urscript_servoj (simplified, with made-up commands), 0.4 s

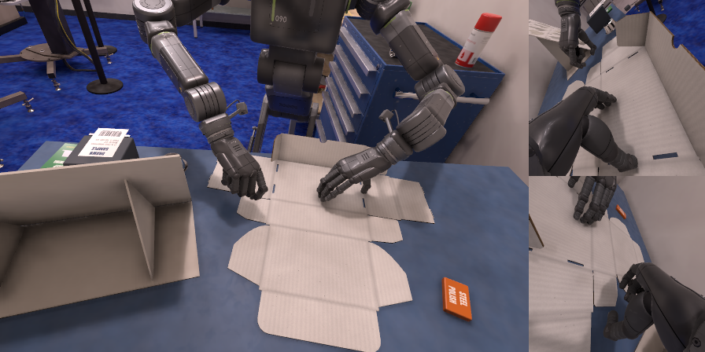R joints 80 20 -98 68 89 -30 -24, 606 -4 31, 24 3 -97, 40 91 12, 26, tips 16 18 107, 16 76 108, 6 43 74, -10 40 66, -21 39 60. L joints 44 45 -42 85 86 -68 -51, 499 232 15, 3 -2 -100, -33 94 -3, 96, tips 16 11 122, 21 -106 124, 4 -107 125, -13 -107 122, -28 -104 102. Torso joints 300. Base. Camera 1017 109 503, -72 -11 -69, -23 97 8
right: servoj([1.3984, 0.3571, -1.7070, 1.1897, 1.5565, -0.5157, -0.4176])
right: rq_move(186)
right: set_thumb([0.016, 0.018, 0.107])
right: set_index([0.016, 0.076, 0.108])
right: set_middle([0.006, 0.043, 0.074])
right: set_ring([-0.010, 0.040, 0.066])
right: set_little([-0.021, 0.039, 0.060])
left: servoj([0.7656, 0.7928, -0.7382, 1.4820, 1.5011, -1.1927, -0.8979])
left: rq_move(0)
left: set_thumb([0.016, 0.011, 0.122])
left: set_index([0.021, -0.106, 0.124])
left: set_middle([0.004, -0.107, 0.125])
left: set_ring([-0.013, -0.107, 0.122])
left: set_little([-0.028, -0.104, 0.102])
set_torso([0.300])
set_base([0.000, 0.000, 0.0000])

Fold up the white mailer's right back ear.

right: servoj([1.3248, 0.2828, -1.6904, 1.0689, 1.5705, -0.4786, -0.4906])
right: rq_move(181)
right: set_thumb([0.016, 0.017, 0.107])
right: set_index([0.016, 0.077, 0.108])
left: servoj([0.7715, 0.7754, -0.7738, 1.4573, 1.4605, -1.2109, -0.8785])
left: rq_move(26)
left: set_thumb([0.018, 0.008, 0.123])
left: set_middle([0.005, -0.099, 0.128])
set_base([0.000, 0.000, 0.0001])
